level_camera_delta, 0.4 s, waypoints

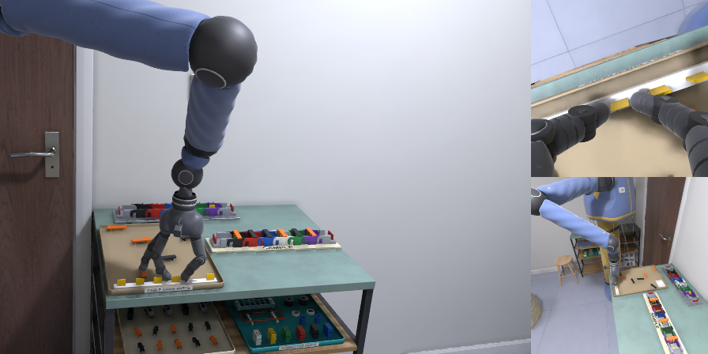R -161 680 1355, -4 100 -1, -100 -4 8, 55, tips 0 -22 177, 15 20 178, -15 91 178. Base. Camera 717, 3 29 96, 100 -10 0

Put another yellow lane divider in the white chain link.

R500500499503500501501t500499498i500503501m500500500 B500500500
